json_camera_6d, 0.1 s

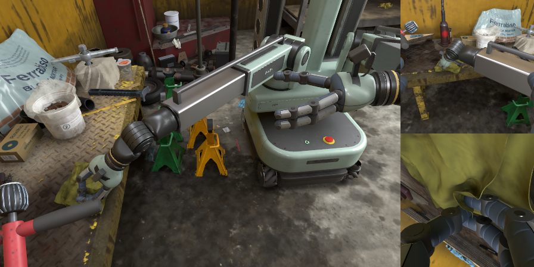R -317 170 647, -68 66 31, 70 72 1, 0, tips 0 -3 146, 12 5 148, -12 -1 146. L 158 -74 460, -96 2 29, 20 -67 71, 126, tips 0 75 145, 12 -74 147, -12 -74 147. Camera 1024, -4 -73 -68
{"right": {"position": [-0.317, 0.170, 0.647], "rotation": [0.214, -0.225, 0.951, 0.697, 0.717, 0.013], "gripper": 0.000, "thumb": [0.000, -0.003, 0.146], "index": [0.012, 0.005, 0.148], "middle": [-0.012, -0.001, 0.146]}, "left": {"position": [0.158, -0.074, 0.460], "rotation": [-0.213, -0.741, -0.637, 0.202, -0.671, 0.713], "gripper": 0.126, "thumb": [0.000, 0.075, 0.145], "index": [0.012, -0.074, 0.147], "middle": [-0.012, -0.074, 0.147]}}

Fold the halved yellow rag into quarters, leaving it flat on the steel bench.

{"right": {"position": [-0.325, 0.169, 0.651], "rotation": [0.221, -0.214, 0.952, 0.685, 0.729, 0.005], "gripper": 0.001, "thumb": [0.000, 0.011, 0.138], "index": [0.012, -0.008, 0.142], "middle": [-0.012, -0.009, 0.142]}, "left": {"position": [0.158, -0.074, 0.460], "rotation": [-0.213, -0.741, -0.637, 0.202, -0.671, 0.713], "gripper": 0.126, "thumb": [0.000, 0.075, 0.145], "index": [0.012, -0.074, 0.147], "middle": [-0.012, -0.074, 0.147]}}
